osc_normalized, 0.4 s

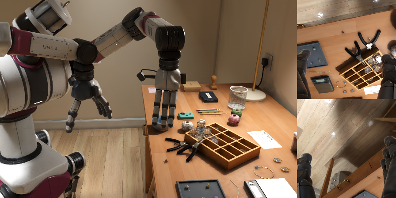R 534 45 139, 0 0 -100, 0 100 0, 126, tips 0 -75 145, 23 74 147, 0 74 147, -23 74 147. L 750 195 184, 0 0 -100, -50 87 0, 126, tips 0 76 145, 23 -103 129, 0 -74 147, -23 -103 129. Camera 1234 -459 576, -60 70 -39, 76 66 0

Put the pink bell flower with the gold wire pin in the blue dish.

[0.000, 0.000, 0.000, 0.000, 0.000, 0.000, -1.00, 0.000, 0.000, 0.000, 0.000, 0.000, 0.000, 0.000, 0.000, 0.000, 0.000, 0.000, 0.000, 0.002, 0.001, -0.042, 0.000, 0.000, 0.000, -0.69, 0.000, -0.082, 0.002, 0.000, 0.000, 0.000, 0.000, 0.089, 0.002, 0.000, 0.000, 0.000]
